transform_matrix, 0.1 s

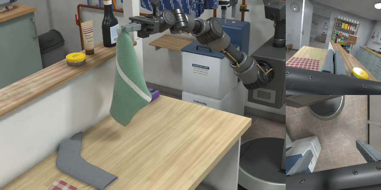R 313 51 207, 0 0 -100, 0 100 0, 110. L 300 961 411, 13 98 12, 99 -13 0, 5. Camera -604 2133 879, 52 -73 -44, -82 -57 -4
right matrix: -1.000 -0.001 0.000 0.313 -0.001 1.000 -0.001 0.051 0.000 -0.001 -1.000 0.207; gripper: 0.110
left matrix: -0.015 0.992 0.127 0.300 -0.117 -0.128 0.985 0.961 0.993 0.000 0.118 0.411; gripper: 0.005

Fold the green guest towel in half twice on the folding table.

right matrix: -1.000 -0.001 0.000 0.313 -0.001 1.000 0.000 0.051 0.000 0.000 -1.000 0.207
left matrix: -0.015 0.991 0.129 0.300 -0.118 -0.130 0.984 0.961 0.993 0.000 0.119 0.411; gripper: 0.000
